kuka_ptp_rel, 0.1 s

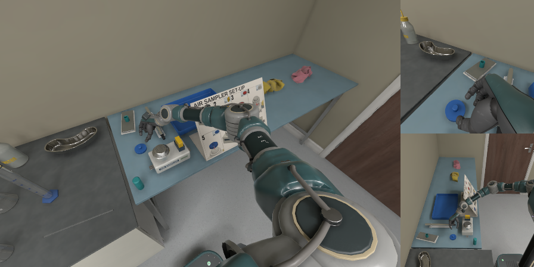R joints 66 31 -88 56 109 -26 5, 697 -81 916, -8 52 -85, 99 17 1, 22, tips 15 20 124, 16 72 125, 6 43 74, -10 40 66, -21 39 59. Torso joints 816. Base. Camera 121 -46 1533, 55 -35 -76, -53 -85 0

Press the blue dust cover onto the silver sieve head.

PTP_REL {A1 -1.16, A2 -0.77, A3 1.36, A4 -1.53, A5 0.91, A6 0.18, A7 -1.50}
GRIP(24.1)
